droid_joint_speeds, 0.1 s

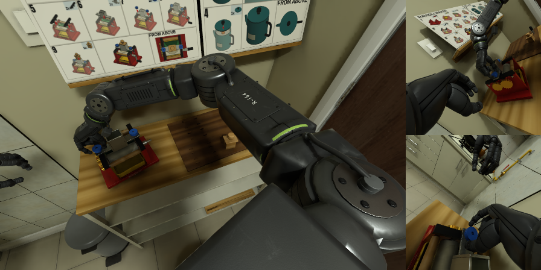R joints 88 19 -102 73 102 -41 -18, 592 20 140, 1 -1 -100, 40 92 0, 18, tips 7 17 105, 19 59 106, 6 37 61, -8 34 55, -18 33 49. L joints 76 62 -87 95 134 -30 -60, 568 184 199, 23 -39 -89, -45 77 -46, 20, tips 12 -23 104, 18 -56 105, 3 -55 105, -10 -56 102, -23 -58 92. Torso joints 741. Base. Head -38 50. Camera 116 -46 607, 51 -40 -76, -62 -79 0

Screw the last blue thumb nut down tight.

[0.00, 0.00, 0.00, 0.00, 0.00, 0.00, 0.00, 0.91, 0.000, 0.015, 0.001, -0.012, -0.008, 0.001, 0.000, 0.000, 0.000, 0.000, 0.000, 0.000, 0.000, 0.000, 0.000, 0.00, 0.00, 0.00, 0.00, 0.00, 0.00, 0.00, 0.75, 0.000, 0.000, 0.000, 0.000, 0.000, 0.000, 0.000, 0.000, 0.000, 0.000, 0.000, 0.000, 0.000, 0.000, 0.000, 0.000, 0.000, 0.000, 0.00, 0.00, 0.00]
